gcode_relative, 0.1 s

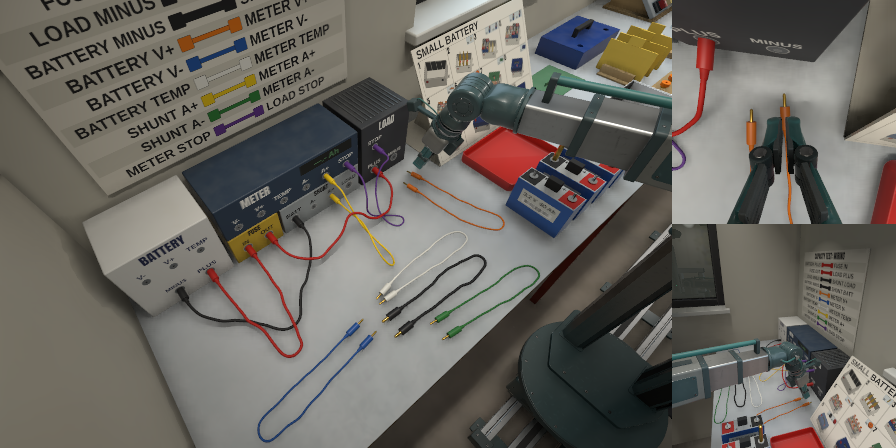R 239 -658 63, 7 -35 -93, -98 -18 -1, 3. Base. Camera 789 -234 700, -33 -51 -80, -79 61 -6

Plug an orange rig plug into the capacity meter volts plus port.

G91 G1 X-0.6 Y1.3 Z-6.8 A0.0 B0.0 C0.0 S21.5
